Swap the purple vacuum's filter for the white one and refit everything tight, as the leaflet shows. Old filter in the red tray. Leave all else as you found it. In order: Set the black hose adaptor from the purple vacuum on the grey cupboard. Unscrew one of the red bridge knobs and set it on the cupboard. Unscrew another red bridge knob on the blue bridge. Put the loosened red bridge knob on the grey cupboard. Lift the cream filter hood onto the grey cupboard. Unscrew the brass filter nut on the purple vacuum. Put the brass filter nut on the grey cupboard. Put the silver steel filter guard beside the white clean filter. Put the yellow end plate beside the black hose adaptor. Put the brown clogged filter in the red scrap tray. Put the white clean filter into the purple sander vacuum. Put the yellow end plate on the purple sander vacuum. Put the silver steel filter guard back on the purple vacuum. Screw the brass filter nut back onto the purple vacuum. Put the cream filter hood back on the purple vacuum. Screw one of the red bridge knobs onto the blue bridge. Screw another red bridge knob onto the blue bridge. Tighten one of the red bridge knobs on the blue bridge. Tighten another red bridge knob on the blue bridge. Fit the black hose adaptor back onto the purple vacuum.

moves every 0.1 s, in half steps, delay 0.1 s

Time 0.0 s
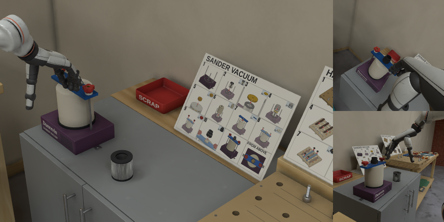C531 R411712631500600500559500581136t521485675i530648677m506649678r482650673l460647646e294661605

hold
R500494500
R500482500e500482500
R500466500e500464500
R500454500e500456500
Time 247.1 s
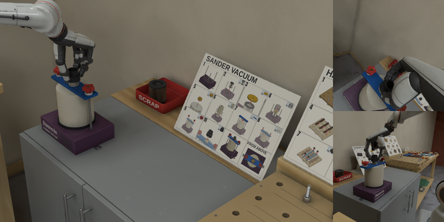C531 R425712668500600500551500586036t521537676i533595678m508595678r485561579l469560572e316641601

R500504500
R500506500
R500506498
R500504498
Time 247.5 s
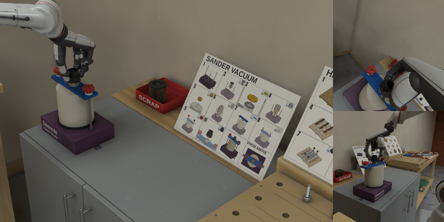C531 R425713669500600500551500586036t521538676i533595678m508595678r485561579l469560572e316641601

hold
hold
R500510498
R500520498500500502500
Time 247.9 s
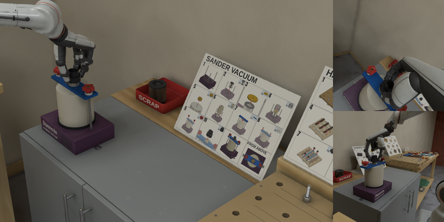C531 R425714669500600500551500586036t521538676i533595678m508595677r485561579l469560572e316641601

R500524498
R500524498
R500530498
R501534496
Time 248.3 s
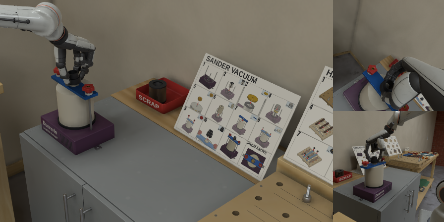C531 R424716669500600501551499586036t521537676i533595678m508595677r485561579l469560572e317641602

R500534498
R500532498
R500534498
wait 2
R498522498
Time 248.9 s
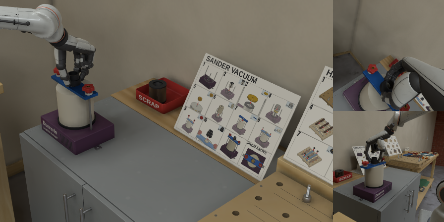C531 R425717669500600501551499586036t521538676i533595677m508595677r485561579l469560572e317641602

R498512498
R498506498
R498498498498500500500
R498494498
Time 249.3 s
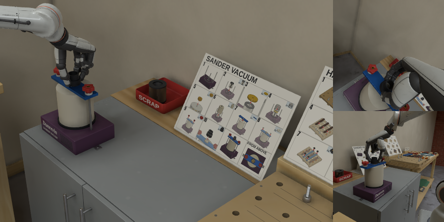C531 R425716668500600500551500586036t521538676i533595677m508595677r485561579l469560572e317641602

R498492498
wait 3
R500494498t502522494i499489497m500489496
Rt500499500i500499500m500499500
Ri500501500m500501500
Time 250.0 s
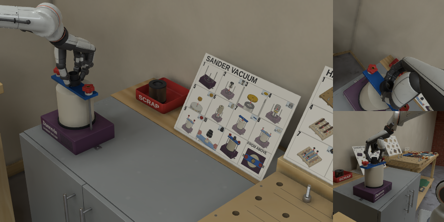C531 R425716668500600500551500586037t521537676i534596678m508595678r485561579l469560572e317641602

R498492498t500499500i500501500m500501500
R498490500t500499500i499502500m500502500
R498488500t500498500i499502500m500502500
R498478500t500491500i500509500m500508500r500497504l501497503
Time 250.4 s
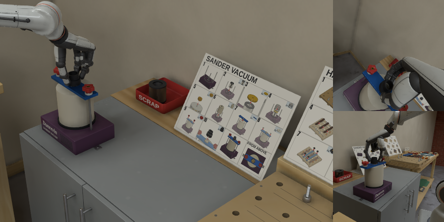C531 R425715668500600500551500586043t521535676i533599678m508599678r485561579l469560572e317641601

R500460498m500510499r501496505l500498504
R501434496t500494500i501504500m501506499r500498509l501497508
R497412492r500499506l500499505
R493402477i500499500m500499500l501500503
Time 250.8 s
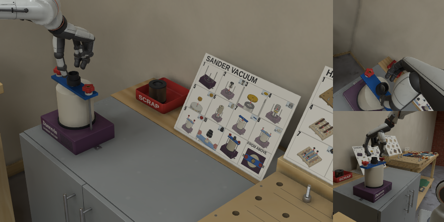C531 R424701667500600500551500586059t521527676i534606678m509607677r486558588l469556580e315641601

R489404460r500500503l501500502
R486420450r500500503l501500502
R484446452r500500503l500500502
R489478462r500500503l500500502
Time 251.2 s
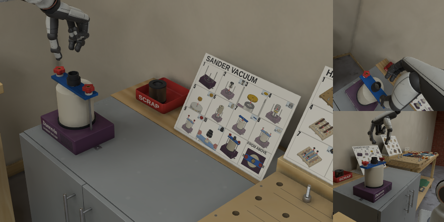C531 R422685659501600500551499586059t521526676i534606678m509607677r486557591l470556582e313641601

R493506475
R498518488l501499502
R499514496
R498506500500500500500
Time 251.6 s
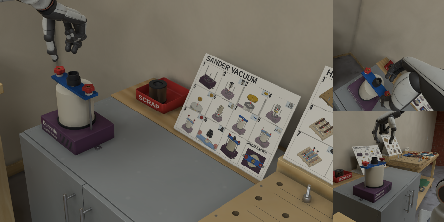C531 R421686655500600500551500586058t521526676i534606678m509606677r486557594l470556584e310642601

hold
R500500498
hold
R500500500
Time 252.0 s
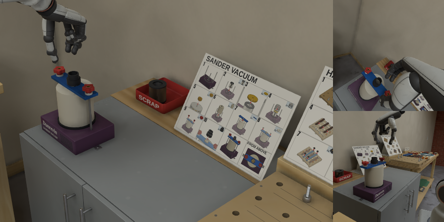C531 R421686655500600500551500586058t521526676i534606678m509606677r486557594l470555585e310642601

hold
hold
hold
hold
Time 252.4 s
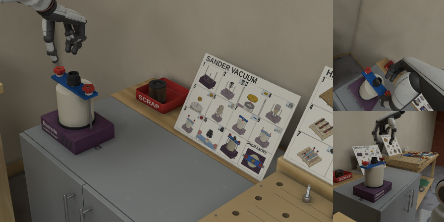C531 R421686655500600500551500586058t521526676i534606678m509606677r486557594l470555585e310642601

hold
hold
hold
hold
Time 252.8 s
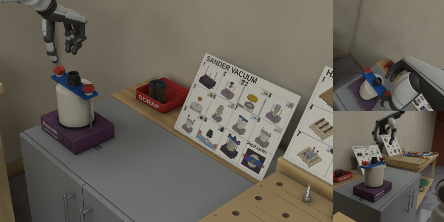C531 R421686655500600500551500586058t521526676i534606678m509606677r486557594l470555585e310642601

done
